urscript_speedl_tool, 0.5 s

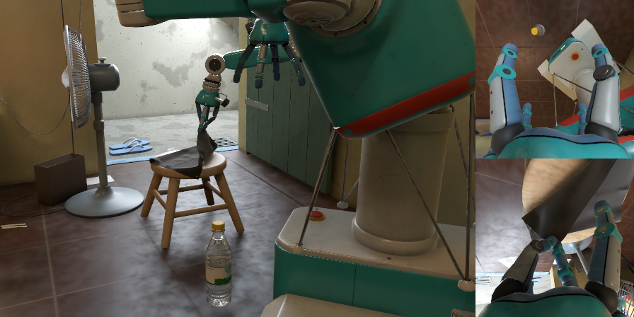R -119 326 1507, -22 98 2, -97 -22 5, 0, tips 0 -4 125, 76 0 122, 0 3 127, -81 0 120. L 67 109 975, 0 100 0, 33 0 94, 126, tips 0 73 123, 73 0 123, 0 -73 123, -73 0 123. Camera 670, 0 28 96, 100 -1 0

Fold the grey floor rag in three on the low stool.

speedl(in_tool([-0.003, 0.006, -0.005, 0.02, 0.00, 0.02]), a=5) # right
rq_move(255) # right
set_thumb([0.000, 0.000, 0.000]) # right
set_index([0.000, 0.000, 0.000]) # right
set_middle([0.000, 0.000, 0.000]) # right
set_ring([0.000, 0.000, 0.000]) # right
speedl(in_tool([0.000, 0.000, 0.000, 0.00, 0.00, 0.00]), a=5) # left
rq_move(0) # left
set_thumb([0.000, 0.000, 0.000]) # left
set_index([0.000, 0.000, 0.000]) # left
set_middle([0.000, 0.000, 0.000]) # left
set_ring([0.000, 0.000, 0.000]) # left
